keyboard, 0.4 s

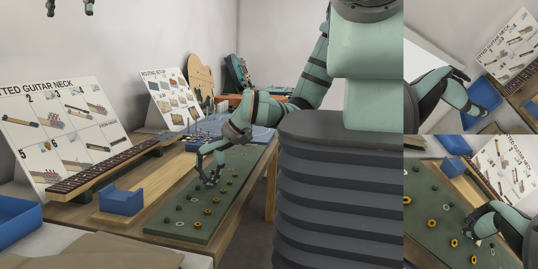R 20 297 763, 0 100 0, -94 0 34, 10, tips 12 28 105, 18 51 105, 3 51 106. L -234 -71 633, 0 100 0, 94 0 -34, 47, tips 13 2 104, 12 -80 105, 5 -36 62. Base. Camera 329, 0 24 97, 100 0 0

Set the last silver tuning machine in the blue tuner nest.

R> a3 r1 w1 e2 z10 thumb 0 -6 0 index 0 6 0 middle 0 6 0 L> x1
